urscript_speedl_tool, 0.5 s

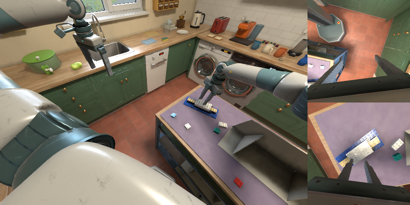R 354 564 477, -10 99 -2, 21 0 -98, 44. L -289 324 496, 0 100 0, -86 0 51, 128. Base. Camera 1528, 0 78 63, 100 0 0

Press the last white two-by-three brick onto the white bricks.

speedl(in_tool([0.001, 0.035, -0.003, -0.08, -0.03, -0.67]), a=5) # right
rq_move(167) # right
speedl(in_tool([0.000, 0.000, 0.000, 0.00, 0.00, 0.00]), a=5) # left
rq_move(0) # left
set_base([0.000, 0.000, 0.000])
